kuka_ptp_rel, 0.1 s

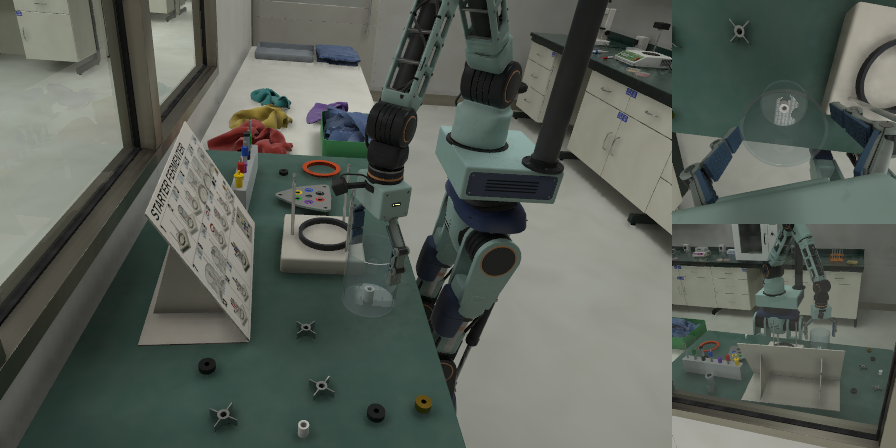R joints -47 34 4 116 -4 30 31, 303 339 98, 0 0 -100, 40 -92 0, 138. Torso joints 458. Base. Camera 443 1136 642, -7 -86 -50, -100 3 8

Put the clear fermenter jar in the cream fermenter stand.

PTP_REL {A1 -0.01, A2 0.17, A3 0.00, A4 -0.14, A5 -0.01, A6 0.07, A7 0.03}
GRIP(98.0)
